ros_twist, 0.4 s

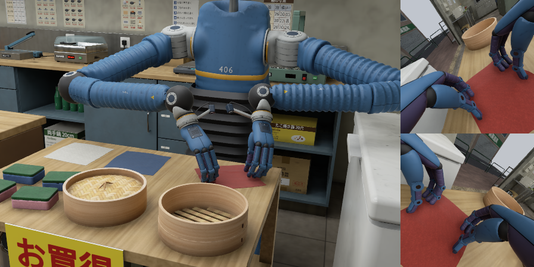R 669 103 766, -14 16 -98, 77 64 -1, 32, tips 15 17 144, 23 65 142, 6 65 141, -10 66 137. L 592 213 766, 10 -19 -98, -87 -50 1, 33, tips 15 -17 144, 23 -65 142, 6 -65 142, -10 -66 137. Camera 1719 409 1229, -91 -29 -30, -31 95 3

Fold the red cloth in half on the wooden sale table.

right_twist: {linear: {x: 0.011, y: 0.007, z: 0.000}, angular: {x: -0.06, y: 0.08, z: 0.00}}
right_gripper: {position: 0.014}
right_thumb: {thumb_x: 0.001, thumb_y: 0.026, thumb_z: 0.003}
right_index: {index_x: -0.003, index_y: -0.016, index_z: -0.004}
right_middle: {middle_x: 0.000, middle_y: -0.009, middle_z: -0.003}
right_ring: {ring_x: 0.000, ring_y: -0.011, ring_z: 0.000}
left_twist: {linear: {x: 0.011, y: 0.008, z: -0.003}, angular: {x: -0.06, y: 0.09, z: 0.00}}
left_gripper: {position: 0.014}
left_thumb: {thumb_x: 0.001, thumb_y: -0.027, thumb_z: 0.003}
left_index: {index_x: -0.003, index_y: 0.012, index_z: -0.003}
left_middle: {middle_x: 0.000, middle_y: 0.005, middle_z: -0.002}
left_ring: {ring_x: 0.000, ring_y: 0.008, ring_z: 0.000}
